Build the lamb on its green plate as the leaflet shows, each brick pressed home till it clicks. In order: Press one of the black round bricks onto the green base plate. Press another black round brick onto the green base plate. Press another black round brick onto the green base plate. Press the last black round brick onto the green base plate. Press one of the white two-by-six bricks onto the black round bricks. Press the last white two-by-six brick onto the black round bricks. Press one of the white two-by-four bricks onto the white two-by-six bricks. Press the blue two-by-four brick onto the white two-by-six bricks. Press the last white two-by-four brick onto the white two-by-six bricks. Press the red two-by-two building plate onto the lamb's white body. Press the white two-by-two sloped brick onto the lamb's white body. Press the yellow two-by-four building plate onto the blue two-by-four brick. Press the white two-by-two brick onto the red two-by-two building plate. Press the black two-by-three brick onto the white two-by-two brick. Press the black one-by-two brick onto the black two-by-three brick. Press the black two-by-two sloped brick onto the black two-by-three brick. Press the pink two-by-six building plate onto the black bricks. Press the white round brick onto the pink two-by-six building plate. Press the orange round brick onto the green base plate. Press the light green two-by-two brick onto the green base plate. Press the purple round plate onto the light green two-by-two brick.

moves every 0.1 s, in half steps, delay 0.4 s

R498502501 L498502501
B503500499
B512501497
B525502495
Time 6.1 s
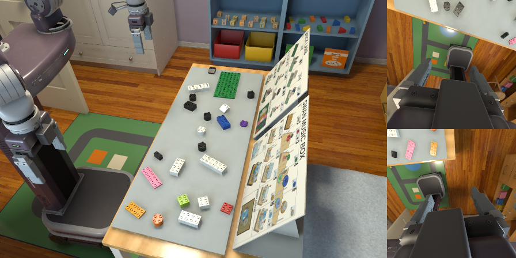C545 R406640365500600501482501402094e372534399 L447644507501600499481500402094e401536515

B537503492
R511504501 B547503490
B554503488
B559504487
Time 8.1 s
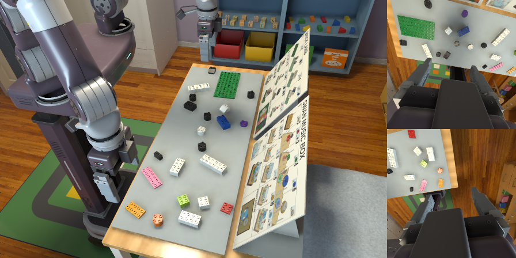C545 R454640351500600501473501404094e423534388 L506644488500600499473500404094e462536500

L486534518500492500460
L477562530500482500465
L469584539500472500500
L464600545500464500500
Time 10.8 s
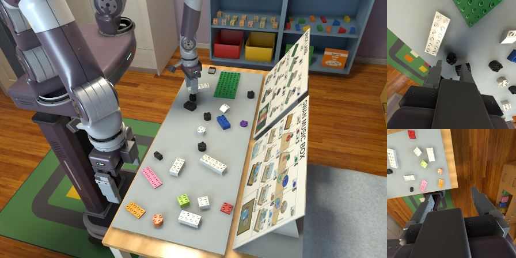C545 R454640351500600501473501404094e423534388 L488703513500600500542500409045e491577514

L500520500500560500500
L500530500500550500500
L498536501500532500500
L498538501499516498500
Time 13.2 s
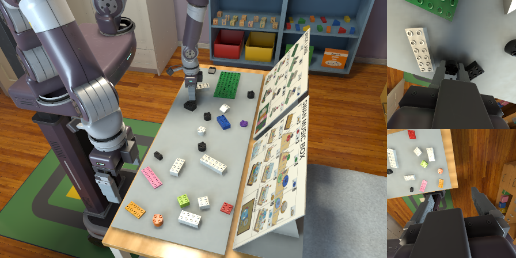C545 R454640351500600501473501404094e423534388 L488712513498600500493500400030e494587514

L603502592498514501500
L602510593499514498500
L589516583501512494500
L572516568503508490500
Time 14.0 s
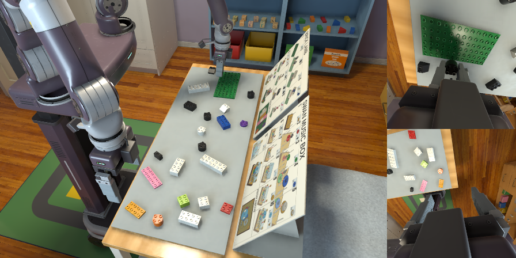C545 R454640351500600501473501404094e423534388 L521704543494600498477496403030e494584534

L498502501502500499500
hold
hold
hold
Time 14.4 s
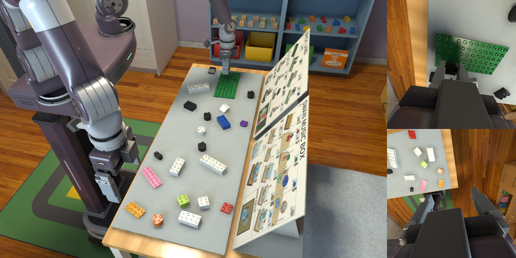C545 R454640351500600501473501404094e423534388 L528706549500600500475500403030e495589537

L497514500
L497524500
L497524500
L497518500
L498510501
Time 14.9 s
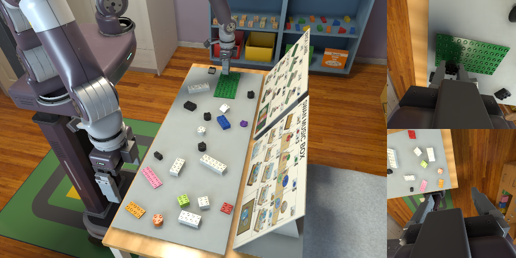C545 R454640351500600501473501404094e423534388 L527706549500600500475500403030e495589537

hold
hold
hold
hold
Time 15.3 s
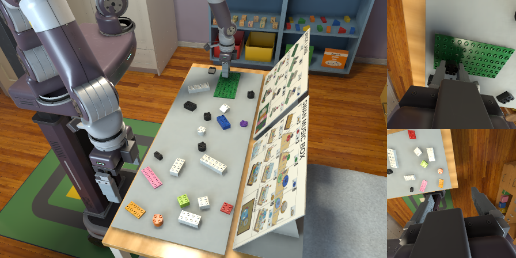C545 R454640351500600501473501404094e423534388 L527711549500600500475500403030e495593537

L499506498500498500500
L498510497500496500500
L499510498
L500510500
L498516501
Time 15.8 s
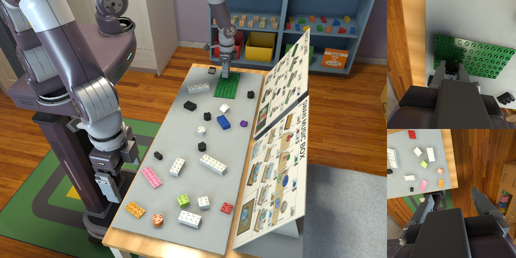C545 R454640351500600501473501404094e423534388 L527711549500600500475500403030e495593537

L497522500
L497526500
L497526500
L497528500
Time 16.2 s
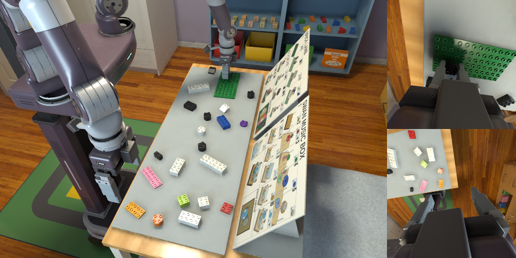C545 R454640351500600501473501404094e423534388 L527712548500600500477500403030e496595537

L497526500
L497514500
L497504500
L497502500
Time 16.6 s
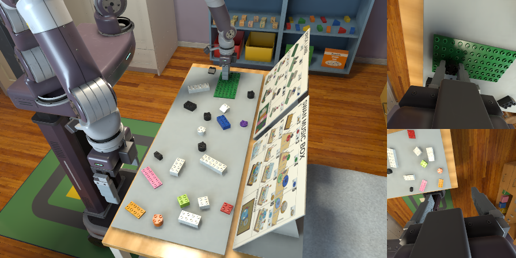C545 R453640350500600501473501404094e423534388 L527713548500600501477501403031e496596537

hold
hold
L497502500500500500510
L497502500500500500509
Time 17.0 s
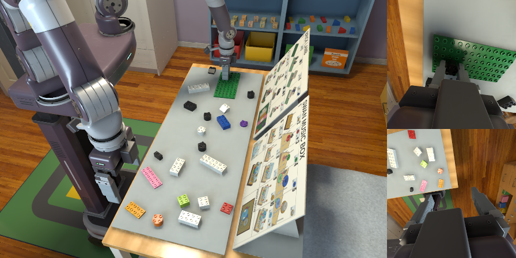C545 R454640351500600501473501404094e423534388 L527713548500600500477500403030e496596537

hold
hold
L498498501
L498484501
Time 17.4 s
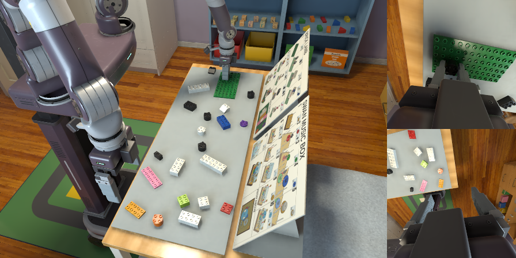C545 R454640351500600501473501404094e423534388 L527713548500600500477500403040e496596537

L502468496500498500500
L519458473500486500500
L539458445500472500500
L556470425500458500500
L564486413500448500500
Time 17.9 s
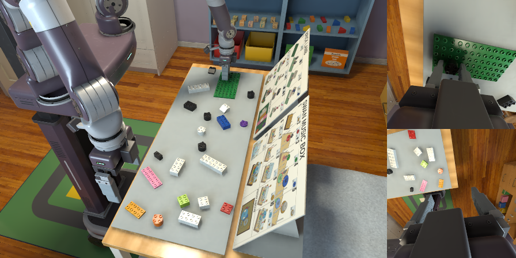C545 R454640351500600501473501404094e423534388 L527712549500600500477500403039e496595537

L565498407500444500500
L565504410499446498500
L558508421499456498500
L546508435499468498500
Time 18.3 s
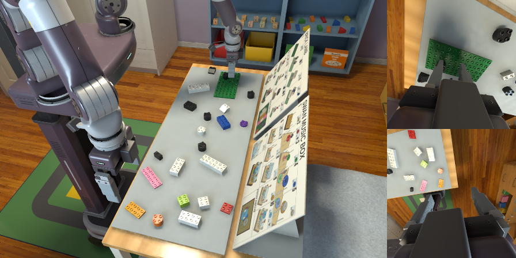C545 R454640351500600501473501404094e423534388 L534704538500600500495500400039e498589529

L532508456499480498500
L519508473
L509506488
hold
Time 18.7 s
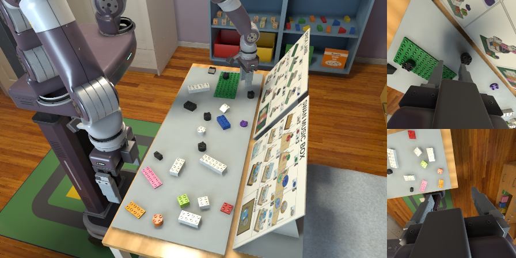C545 R454640351500600501473501404094e423534388 L548704520499600500533501405039e501596517

R498502501
L498502501
hold
hold
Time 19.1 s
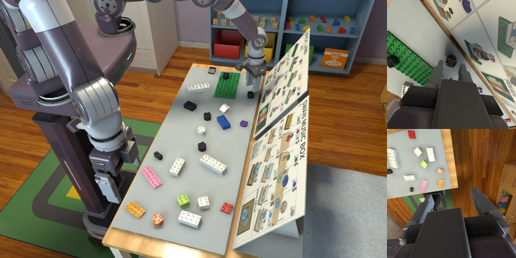C545 R454640351500600501473501404094e423534388 L553705513500600500541500409039e502601512

L496506501500516500506
L494514499500530500500
L493524498500528500500
L494530499500520500500
L497534500
L498532501500504497500
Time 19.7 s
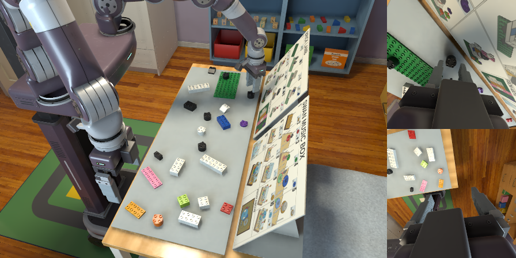C545 R454640351500600501473501404094e423534388 L553705513500600500537500407043e502601512

L498524501
L498514501
hold
L500502500
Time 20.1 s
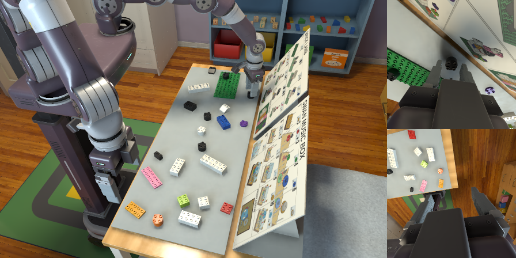C545 R454640351500600501473501404094e423534388 L552711512499600500522500402045e502606512

hold
hold
R498502501500500500460 L498500501500500500460
R498502501500500500460 L498500501500500500460
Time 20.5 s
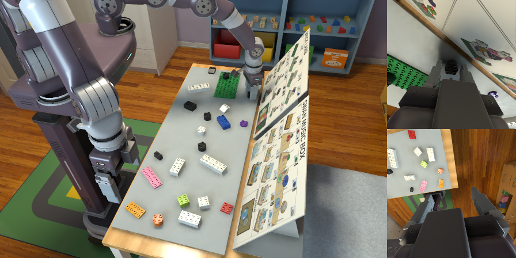C545 R454640351500600501473501404094e423534388 L552714512501600500522500402045e502609512

R498500501500500500462 L500502500500500500460
hold
hold
R497502500 L498500501
R500504503
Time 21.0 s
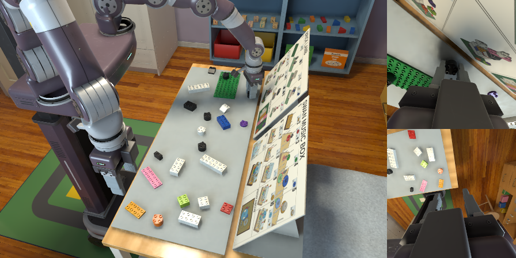C545 R454640351500600501473501404045e423534388 L552714512501600500522500402030e502609512

R505510516500498500500 L498494501
R514520535500494500500 L497488502
R528538559500488500500 L494480512500502500500
R539554584499482498500 L487480523500506503500
R545566599500476497500 L484482532498510501500
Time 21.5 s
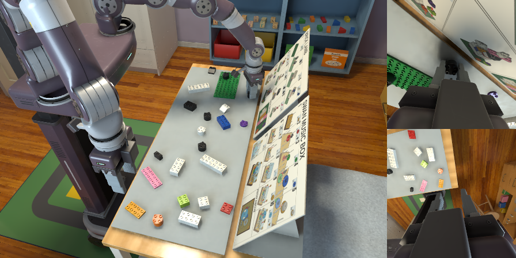C545 R454640351500600501473501404045e424534388 L552714512500600500522500402030e502608512

R549570604502472499500 L480486540500514500500
R550572605502470499500 L477490543501518502500
R550574605500468497500 L476492544501518502500
R549574604500468497500 L474492542498518501500
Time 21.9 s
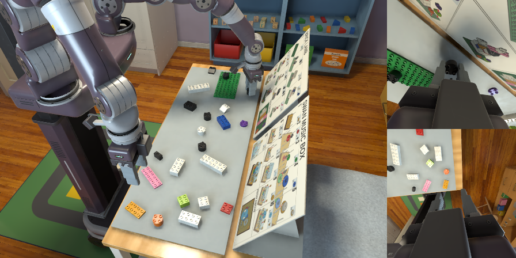C545 R460647362499600500481500402045e429536391 L551710515500600500520500402030e502604514

R547574605503466498500 L477492543500520500500
R547574605503466498500 L477492543501520502500
R549574604500466497500 L476494541501520502500
R549574601500468497500 L477494543500520500500
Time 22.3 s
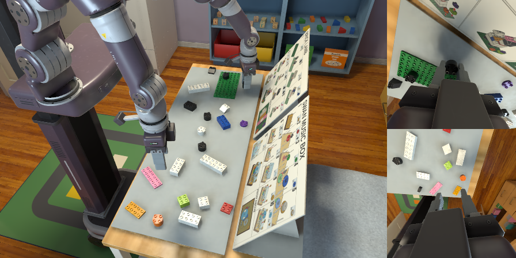C545 R471662384499600500502500400045e443543397 L547708523500600500508500400030e501599519

R549576601503470498500 L477494543498520501500
R548576602503470498500 L477494543498518501500
R548574599502472496500 L478496540501516502500
R541564587500478497500 L480496536503512500500
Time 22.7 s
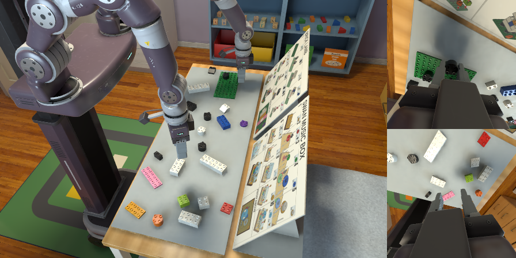C545 R481678406499600499526500404045e458556409 L542706533500600500493500400030e500595525

R533554570502484499500 L482498529500508500500
R522540549503490498500 L486500518500504500500
R515526529 L492500509
R507512512 L495500504
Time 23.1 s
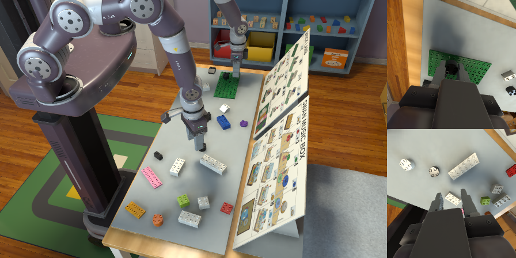C545 R491693427499600499546500411045e468572425 L538705542500600499479499402030e498592532

hold
hold
hold
hold
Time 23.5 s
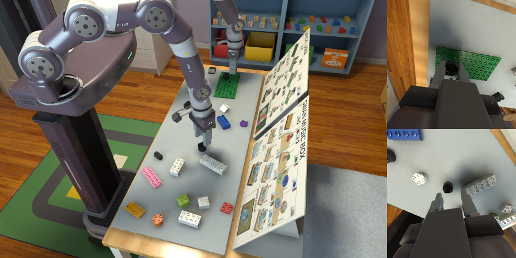C545 R497702438499600500553500415045e471581433 L535705547500600500476500403030e497591535

hold
R496502498
L498498497
hold
R499502498
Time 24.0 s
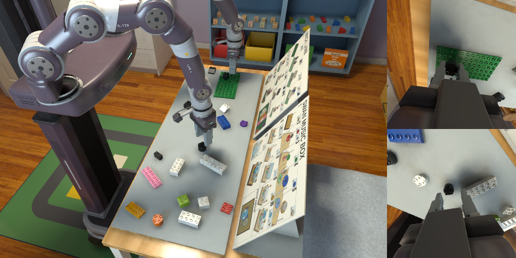C545 R497702439500600500553500415045e471582433 L535705547500600500476500403030e496591535

hold
L499502498
L500510497500502500500
L501518494
L499522496
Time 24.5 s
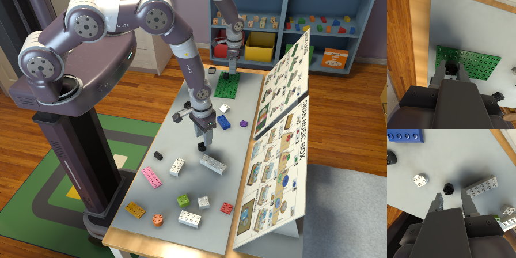C545 R497702439500600500553500415045e471582433 L535704547500600500476500403030e496591535

L499522498
L496522498
L494518499
L494512499
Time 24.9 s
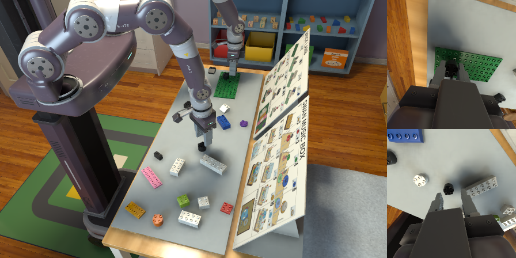C545 R497702439500600500553500415045e471582433 L535707546499600500475500403030e497593534

hold
hold
hold
hold
